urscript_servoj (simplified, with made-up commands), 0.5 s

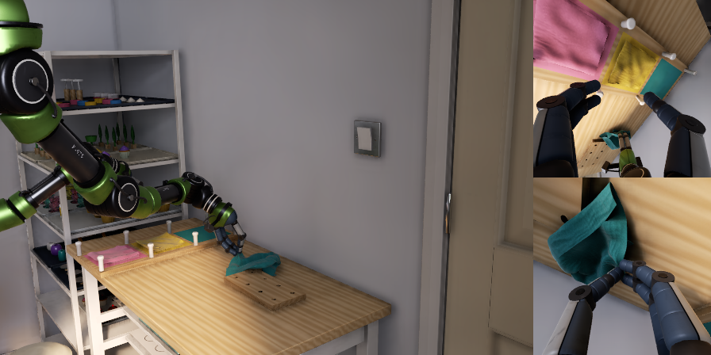R joints -29 36 50 -57 -81 -77, 700 -28 833, 31 -15 -94, -42 87 -27, 0, tips 0 -6 147, 12 5 147, -12 5 148. L joints -7 -13 134 -27 -64 -149, 491 234 951, 38 8 -92, 84 39 38, 60, tips 0 39 145, 12 -38 147, -12 -37 147. Torso joints 619. Base. Camera -136 -1302 1383, 59 78 -21, 80 -61 -3
right: servoj([-0.5033, 0.6362, 0.8793, -0.9976, -1.4197, -1.3509])
right: rq_move(255)
right: set_thumb([0.000, -0.006, 0.147])
right: set_index([0.012, 0.005, 0.147])
right: set_middle([-0.012, 0.005, 0.148])
left: servoj([-0.1217, -0.2199, 2.3364, -0.4696, -1.1235, -2.6003])
left: rq_move(134)
left: set_thumb([0.000, 0.039, 0.145])
left: set_index([0.012, -0.038, 0.147])
left: set_middle([-0.012, -0.037, 0.147])
set_torso([0.619])
set_base([0.000, 0.000, 0.0000])

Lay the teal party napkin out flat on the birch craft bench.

right: servoj([-0.5036, 0.6155, 0.9572, -0.9914, -1.4510, -1.3996])
right: set_thumb([0.000, 0.011, 0.138])
right: set_index([0.012, -0.007, 0.141])
right: set_middle([-0.012, -0.010, 0.141])
left: set_thumb([0.000, 0.039, 0.146])
left: set_index([0.012, -0.039, 0.147])
left: set_middle([-0.012, -0.038, 0.147])
set_base([0.000, 0.000, 0.0002])
